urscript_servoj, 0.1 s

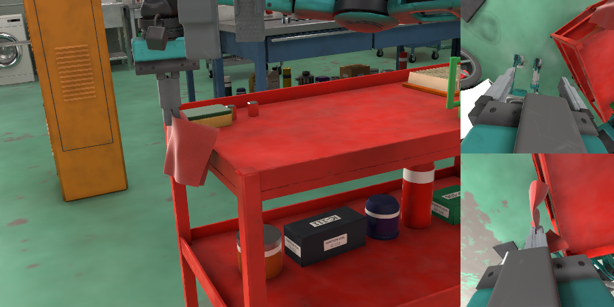R joints 83 28 -66 45 70 -99 67, 616 -306 898, 2 -1 -100, -81 -59 -1, 2. L joints 114 0 -88 77 113 -97 79, 403 -75 1047, 0 0 -100, 0 -100 0, 94. Torso joints 122. Camera 215 338 1094, 40 -85 -33, -91 -40 -7
servoj([1.4468, 0.4943, -1.1532, 0.7817, 1.2226, -1.7236, 1.1711]) # right
rq_move(249) # right
servoj([1.9878, 0.0063, -1.5430, 1.3501, 1.9735, -1.6865, 1.3744]) # left
rq_move(0) # left
set_torso([0.122])

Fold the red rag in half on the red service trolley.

servoj([1.4326, 0.5725, -1.1741, 0.8727, 1.2686, -1.7203, 1.1833]) # right
rq_move(255) # right
servoj([1.9857, 0.0060, -1.5449, 1.3507, 1.9719, -1.6845, 1.3747]) # left
set_torso([0.123])
